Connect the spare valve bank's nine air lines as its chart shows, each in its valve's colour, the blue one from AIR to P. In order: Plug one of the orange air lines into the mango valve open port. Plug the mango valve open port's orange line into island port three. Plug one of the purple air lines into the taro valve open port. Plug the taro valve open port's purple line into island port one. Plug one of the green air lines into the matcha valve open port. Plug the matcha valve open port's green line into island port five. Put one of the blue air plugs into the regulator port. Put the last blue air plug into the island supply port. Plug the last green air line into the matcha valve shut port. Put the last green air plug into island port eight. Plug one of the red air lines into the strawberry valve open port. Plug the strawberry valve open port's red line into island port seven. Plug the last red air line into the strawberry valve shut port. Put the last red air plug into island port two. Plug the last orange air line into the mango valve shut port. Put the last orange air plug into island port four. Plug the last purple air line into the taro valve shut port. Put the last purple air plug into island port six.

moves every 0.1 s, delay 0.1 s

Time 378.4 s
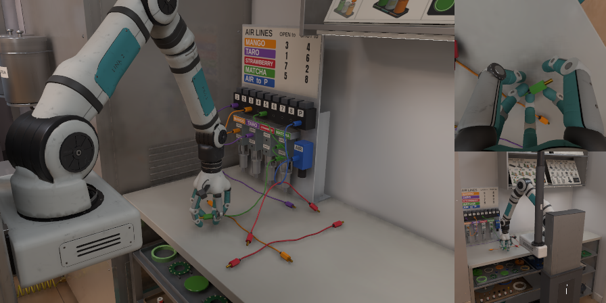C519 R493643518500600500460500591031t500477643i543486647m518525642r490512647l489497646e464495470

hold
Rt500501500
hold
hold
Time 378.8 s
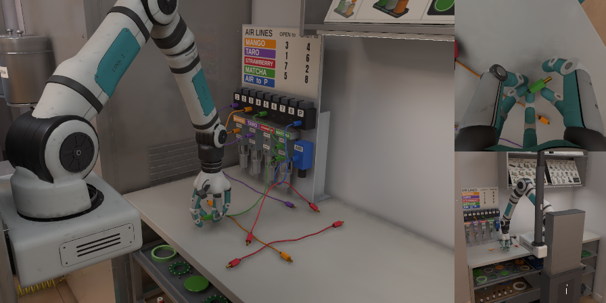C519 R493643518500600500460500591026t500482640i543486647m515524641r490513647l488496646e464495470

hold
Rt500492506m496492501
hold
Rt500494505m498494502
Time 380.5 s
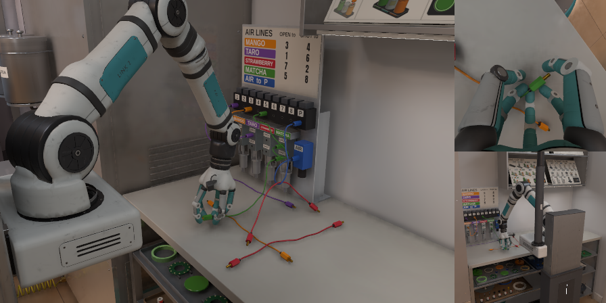C519 R493642518482597484459507591029t500474647i543486647m514520647r490513647l488496646e469502474

R501498500489500513500
R501499500490500512500
R501499499492500510500
R500499499494500507500
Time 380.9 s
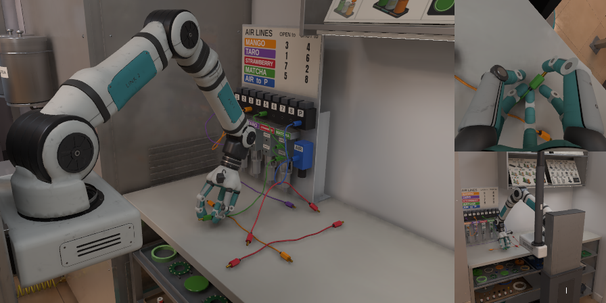C519 R493641518464588468457515589029t500474647i543486647m514520647r490513647l488496646e475513479

R500499499495500505500
R500499499497500503500
hold
hold
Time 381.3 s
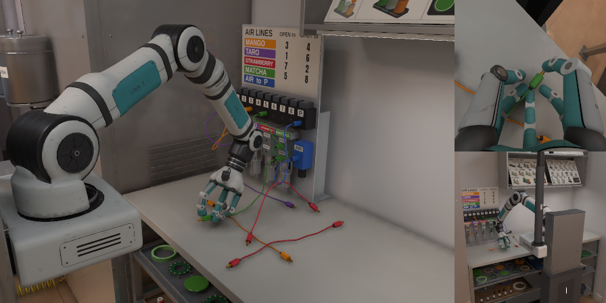C519 R493641518457582462455518588029t500474647i543486647m514520647r490513647l488496646e477520481

Rt500510500i490503500m495493500
Rt500512500i492503502
Ri492503502m495493500
Ri492503502m495493500
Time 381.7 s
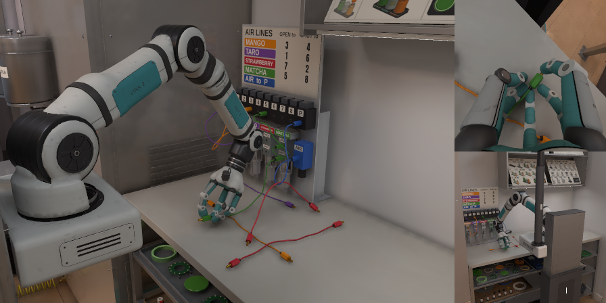C519 R493641518457582462455518588020t500482647i537488647m511516647r490513647l488496646e477520481

Ri492503501m495493500l501500500
Ri492503501m495493499
Ri492502501m495493499l502501500
Ri491503500m494492498l504502499
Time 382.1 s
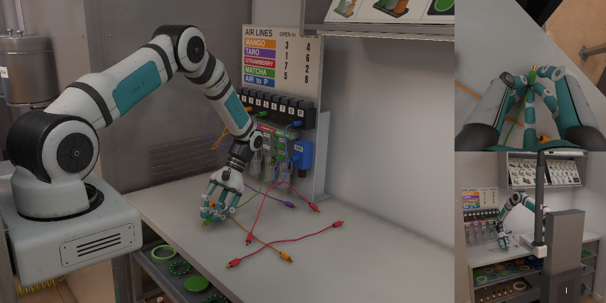C519 R493641518457582462455518588013t500486647i529491650m507510648r490513647l487495647e477520481

Ri489503498m494491496l505503498
Ri488504497m494492494
Ri488504496m499500498l506504496
hold
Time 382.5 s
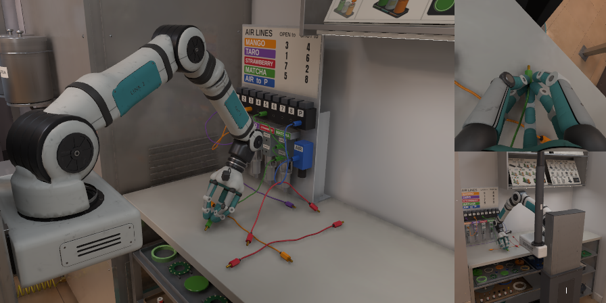C519 R493641518457582462455518588009t500485647i515495648m504505648r490513647l488495648e477520481

Rt500508500i492503497r505493499l509503496
Rt500507500i492503497m500499498r506492498l512504494
Rt500505499m499497497r507491496
Rm497495496r508489494
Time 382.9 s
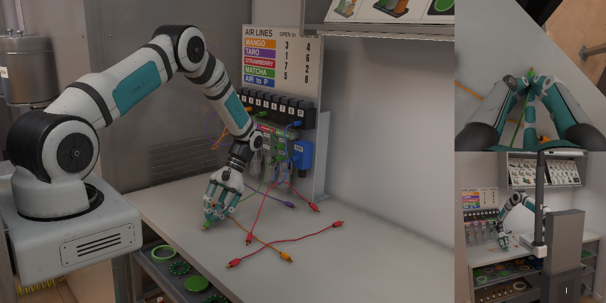C519 R493641518457582462455518588007t500489648i511497647m505509648r492511648l490497647e477520481

Rm497494496r507488493
hold
Rl509504495
hold
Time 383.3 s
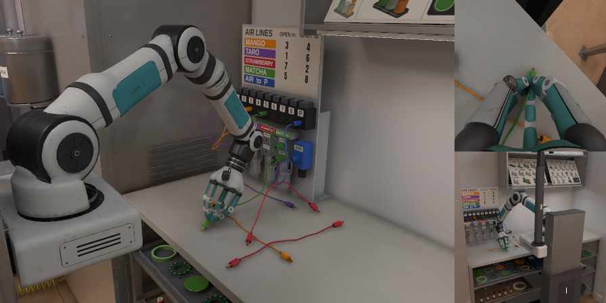C519 R493641518457582462455518588006t500488648i510497647m505509647r494509647l492496646e477520481

Rm497495497
hold
hold
hold
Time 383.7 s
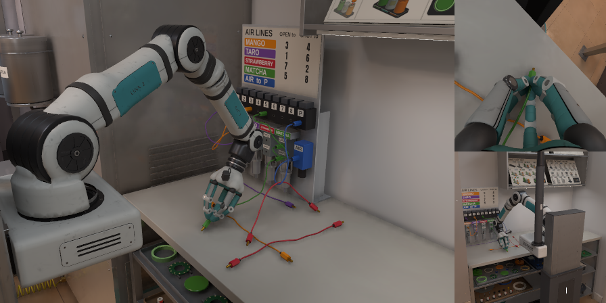C519 R493641518457582462455518588006t500488648i510497648m506509647r495509647l492497647e477520481

R500493498501504498500
R500487498501507496500
R500479497502511494500
R501476497503514492500m495493496
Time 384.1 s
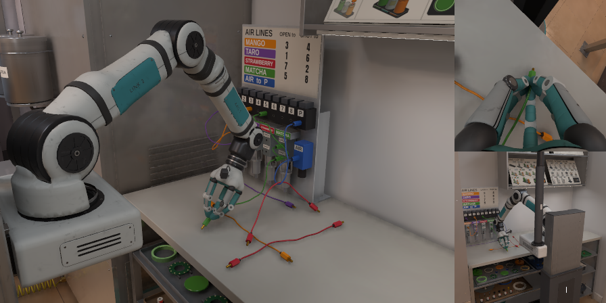C519 R493639518458583465461518590005t500488648i510497647m506508647r495509647l492497647e477516479

R502475498504515491500m493491493
R503478500504516491500m494492494
R504480501504516492500m491489491
R504482501504516492500m489487489
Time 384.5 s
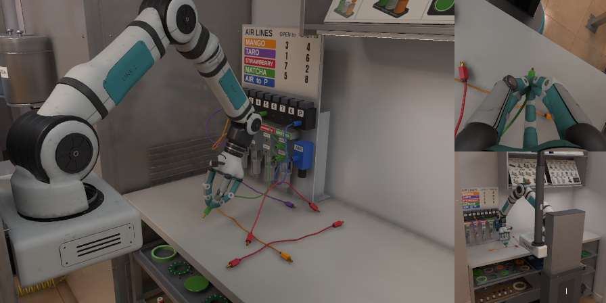C519 R494629518463590478484517597005t500488648i509497647m505507646r495509647l492496647e473503472

R504483501504516492500
R504483501505516493500m490488490
R505483501505516493500m495494495
R505484501505517493500m497496497
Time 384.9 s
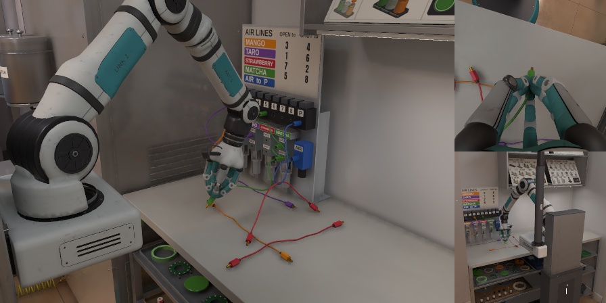C519 R496622519470595493510511599004t500488648i510496647m505506646r494508648l491496647e469493465

R504484502505517494500m497497498
R505484502505516495500i494503496m497497498r507490493
R505484502505516495500
R505485502506517495500
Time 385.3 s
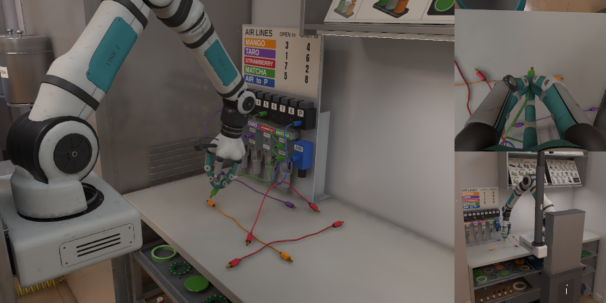C519 R499616521479598507536501593005t500488648i510496648m506507646r494509648l491496647e465486458

R505485502506517495500
R505484502506516495500
R504484502507516496500
R504484502507517496500
